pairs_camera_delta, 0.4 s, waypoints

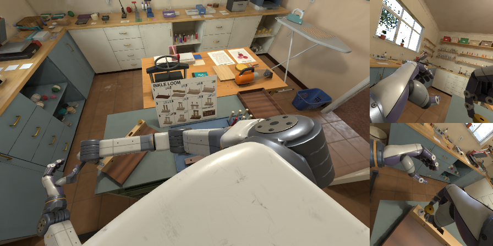R -437 191 619, -1 56 83, -95 -26 16, 11, tips 15 29 124, 15 65 125, 7 45 63, -10 42 56, -22 42 50. L -553 198 597, 12 -60 79, 79 54 29, 46, tips 15 -16 124, 20 -77 125, 4 -77 125, -13 -78 121, -28 -80 109. Base. Camera 1611, 0 -56 -83

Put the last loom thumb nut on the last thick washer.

R: position x=+0 y=+6 z=+8 rotation rx=-0.2 ry=-0.3 rz=+0.3 grip=-11 thumb thumb_x=+1 thumb_y=+10 thumb_z=-3 index index_x=+1 index_y=-9 index_z=-3 middle middle_x=+0 middle_y=+0 middle_z=+0 ring ring_x=-1 ring_y=+0 ring_z=+1 little little_x=+0 little_y=+0 little_z=+0 | L: position x=+1 y=+0 z=-1 rotation rx=+0.0 ry=-0.1 rz=+0.1 grip=+1 thumb thumb_x=+0 thumb_y=+0 thumb_z=+0 middle middle_x=+0 middle_y=+0 middle_z=+0 ring ring_x=+0 ring_y=+0 ring_z=+0 little little_x=+0 little_y=+0 little_z=+1 | base forward=+0 left=+0 turn_left=+0.0
